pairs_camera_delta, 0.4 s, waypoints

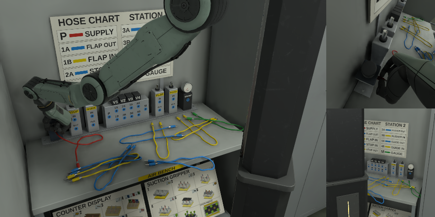R -480 102 1254, -43 75 50, 85 16 50, 0, tips 19 44 128, 24 71 132, 8 54 75, -14 52 67. Base. Camera 733, 0 -89 -46

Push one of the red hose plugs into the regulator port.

position x=+0 y=+1 z=+0 rotation rx=-0.1 ry=+0.0 rz=-0.1 grip=+6 thumb thumb_x=+0 thumb_y=-4 thumb_z=+0 index index_x=+0 index_y=+4 index_z=+0 middle middle_x=+0 middle_y=+0 middle_z=+0 ring ring_x=+0 ring_y=+0 ring_z=+0 | base forward=+0 left=+0 turn_left=+0.1
